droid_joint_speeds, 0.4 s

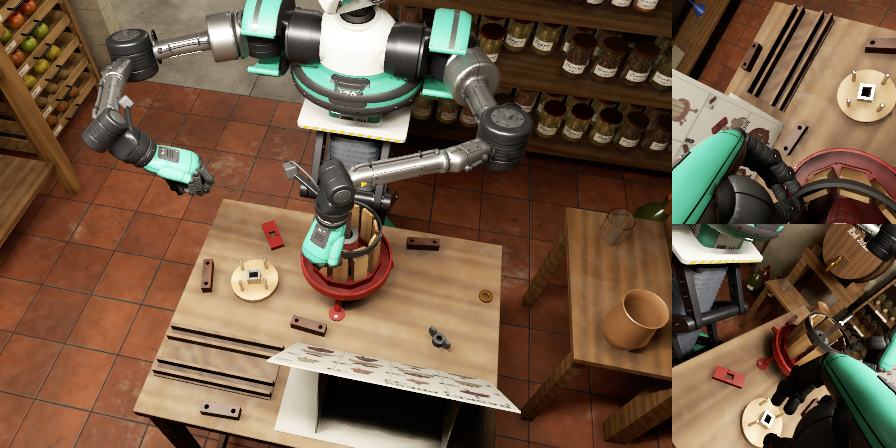R joints 91 65 -74 91 127 -98 -77, 425 -270 272, -1 0 -100, -35 94 0, 25, tips 15 26 125, 24 67 126, 6 67 125, -10 41 66, -22 39 59. L joints 102 27 -92 88 92 -84 37, 476 36 215, -43 19 -88, -80 37 47, 1, tips 16 -37 125, 24 -52 124, 7 -54 125, -11 -43 56, -22 -42 51. Torso joints 305. Base. Camera 1075 179 1146, -58 -12 -81, -21 98 0

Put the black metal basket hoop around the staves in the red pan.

[0.00, 0.00, 0.00, 0.00, 0.00, 0.00, 0.00, 0.74, 0.000, 0.000, 0.000, 0.000, 0.000, 0.000, 0.000, 0.000, 0.000, 0.000, 0.000, 0.000, 0.000, 0.000, 0.000, -0.02, 0.00, -0.01, 0.01, -0.02, 0.02, 0.01, 1.00, 0.000, 0.000, 0.000, 0.000, 0.000, 0.000, 0.000, 0.000, 0.000, 0.000, 0.000, 0.000, 0.000, 0.000, 0.000, 0.000, 0.000, 0.000, 0.000]
